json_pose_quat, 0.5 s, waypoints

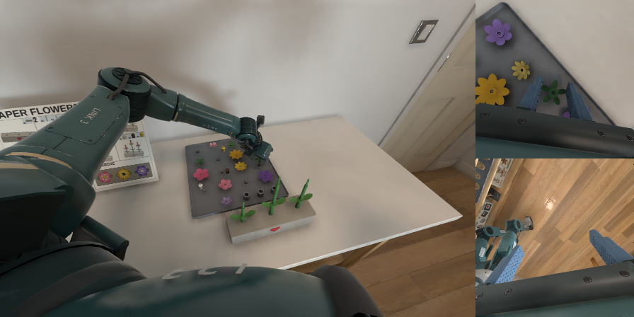R 229 -542 1148, 0 0 -100, 0 -100 0, 110. L 609 183 869, 49 -11 -86, -22 -97 0, 39. Base. Head 26 44. Camera 103 36 1360, 65 31 -70, 44 -90 0
{"right": {"position": [0.229, -0.542, 1.148], "rotation": [0.000, 1.000, 0.000, 0.000], "gripper": 0.110}, "left": {"position": [0.609, 0.183, 0.869], "rotation": [0.030, 0.959, -0.108, 0.261], "gripper": 0.039}, "base": [0.000, 0.000, 0.000], "head": [0.453, 0.770]}

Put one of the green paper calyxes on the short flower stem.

{"right": {"position": [0.230, -0.542, 1.149]}, "left": {"position": [0.494, 0.157, 0.946], "rotation": [0.102, 0.890, -0.376, 0.236], "gripper": 0.035}, "head": [0.451, 0.769]}
